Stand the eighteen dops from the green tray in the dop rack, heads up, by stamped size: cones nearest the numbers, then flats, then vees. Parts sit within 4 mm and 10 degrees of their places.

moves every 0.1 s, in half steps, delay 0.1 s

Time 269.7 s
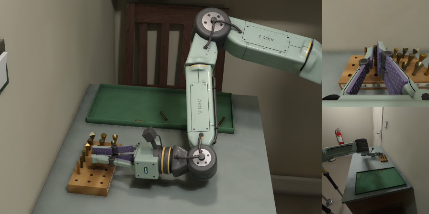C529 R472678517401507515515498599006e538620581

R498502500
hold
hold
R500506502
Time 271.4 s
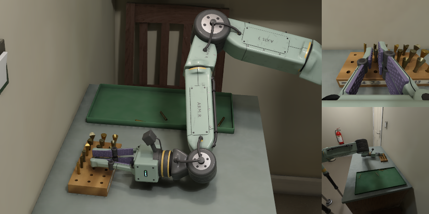C529 R472680518401507515515498599011e538621581

R526476496
R524462498
R512470500
R504490501
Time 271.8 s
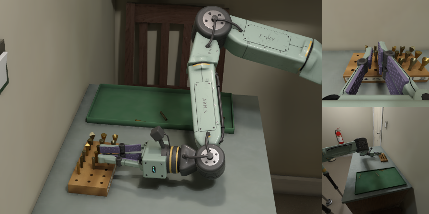C529 R477674517401507515515498599011e539618582

hold
hold
R500486498499500494540
R500474498496500487540
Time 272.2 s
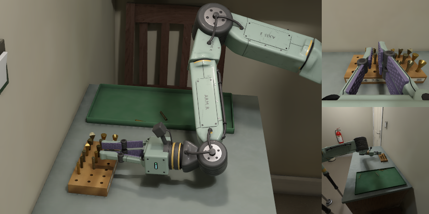C529 R477674517401508515515498599011e539617582

R500468500489502480540
R503474504480504477540e516474534
R504480510474506478535e517482540
R505484515470506479500
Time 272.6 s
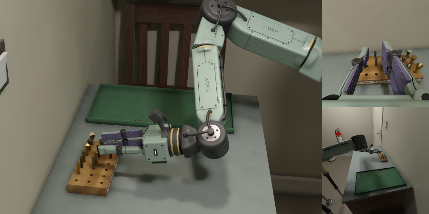C529 R477668517404524515517506598036e543611589

R506492521470508477500
R507496529472510476500
R508500535474510476500
R508504539476510476500
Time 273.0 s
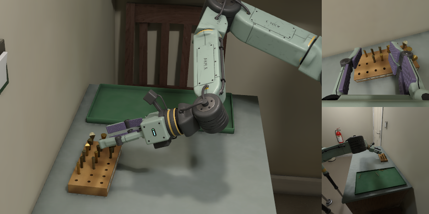C529 R479666522411543514526524593058e547612601

R509504545476512476500
R510504551476514476500
R513504553478514475500e531506554
R513506555479514473500
